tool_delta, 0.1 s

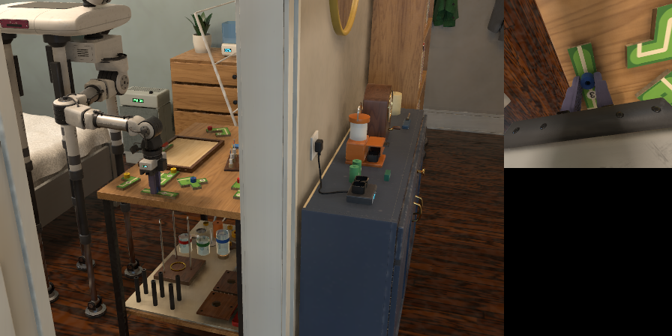R -348 816 1795, 0 100 0, 33 0 94, 21. Base. Camera 820, -1 38 92, 100 1 0

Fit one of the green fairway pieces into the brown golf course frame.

R500500481500500500479 B500500500
